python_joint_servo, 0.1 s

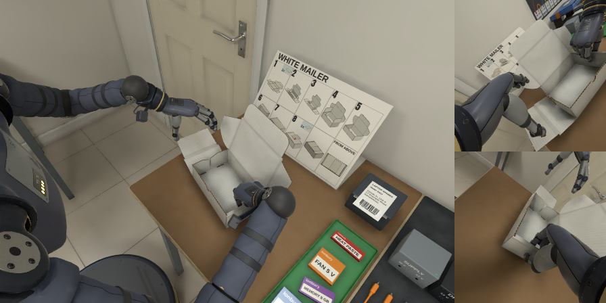R joints 32 28 -25 88 71 -87 -61, 519 -156 844, 3 3 -100, 6 100 3, 0, tips 16 38 121, 17 55 121, 6 46 60, -10 43 56, -22 41 51. L joints 30 38 -37 123 33 -67 29, 515 105 945, 21 -18 -96, -86 42 -27, 96, tips 15 16 121, 21 -109 123, 4 -109 123, -12 -110 120, -28 -107 100. Torso joints 704. Base. Camera 245 -478 1569, 37 55 -75, 84 -55 1
right.servo_j([0.556, 0.481, -0.441, 1.532, 1.240, -1.515, -1.058])
right.gripper.move(0.000)
right.move_thumb(0.016, 0.038, 0.121)
right.move_index(0.017, 0.055, 0.121)
right.move_middle(0.006, 0.046, 0.060)
right.move_ring(-0.010, 0.043, 0.056)
right.move_little(-0.022, 0.041, 0.051)
left.servo_j([0.516, 0.664, -0.649, 2.141, 0.570, -1.164, 0.499])
left.gripper.move(0.096)
left.move_thumb(0.015, 0.016, 0.121)
left.move_index(0.021, -0.109, 0.123)
left.move_middle(0.004, -0.109, 0.123)
left.move_ring(-0.012, -0.110, 0.120)
left.move_little(-0.028, -0.107, 0.100)
torso.move(0.704)
base.move(0.000, 0.000, 0.000)

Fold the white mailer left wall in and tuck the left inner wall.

right.servo_j([0.546, 0.469, -0.455, 1.472, 1.231, -1.500, -1.093])
right.move_thumb(0.020, 0.065, 0.107)
right.move_index(0.021, 0.032, 0.110)
right.move_middle(0.006, 0.045, 0.063)
right.move_ring(-0.010, 0.043, 0.055)
right.move_little(-0.021, 0.041, 0.051)
left.servo_j([0.538, 0.769, -0.636, 2.061, 0.843, -0.994, 0.261])
left.move_thumb(0.015, 0.010, 0.122)
left.move_index(0.021, -0.105, 0.124)
left.move_middle(0.004, -0.107, 0.124)
left.move_ring(-0.012, -0.108, 0.121)
left.move_little(-0.028, -0.106, 0.102)
torso.move(0.703)
